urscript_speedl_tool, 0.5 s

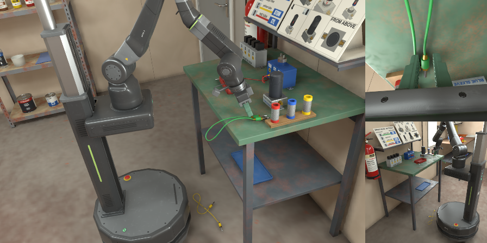R 197 674 1066, 34 94 3, -8 0 100, 20. Base. Camera 1570, -6 54 84, 99 11 0

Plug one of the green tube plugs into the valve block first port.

speedl(in_tool([0.014, 0.000, 0.026, 0.00, 0.00, 0.00]), a=5)
rq_move(207)
set_base([0.000, 0.000, 0.000])
